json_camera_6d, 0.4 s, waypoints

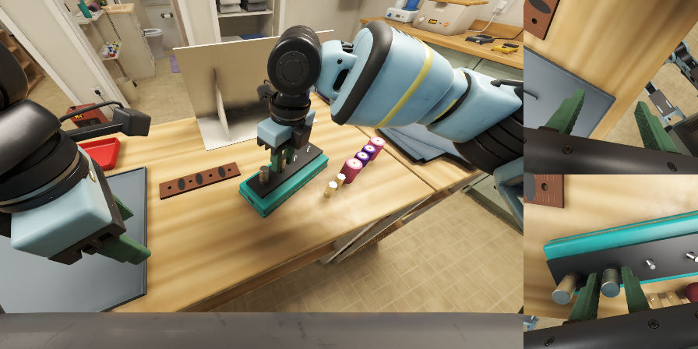R 47 -27 406, 0 64 77, 73 -53 44, 29. L -184 81 242, 0 63 77, 66 58 -48, 66. Base. Head 0 51. Camera 384, 0 -63 -77
{"right": {"position": [0.047, -0.027, 0.406], "rotation": [-0.688, -0.559, 0.462, 0.725, -0.528, 0.441], "gripper": 0.029}, "left": {"position": [-0.184, 0.081, 0.242], "rotation": [0.750, -0.511, 0.419, 0.661, 0.581, -0.475], "gripper": 0.066}, "base": [0.000, 0.000, 0.000], "head": [0.000, 0.885]}

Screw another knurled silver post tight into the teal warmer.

{"right": {"position": [0.047, -0.027, 0.406], "rotation": [-0.690, -0.558, 0.461, 0.724, -0.529, 0.442], "gripper": 0.013}, "left": {"position": [-0.184, 0.081, 0.242], "rotation": [0.750, -0.512, 0.419, 0.661, 0.581, -0.475], "gripper": 0.066}, "base": [0.000, 0.000, 0.000], "head": [0.000, 0.884]}
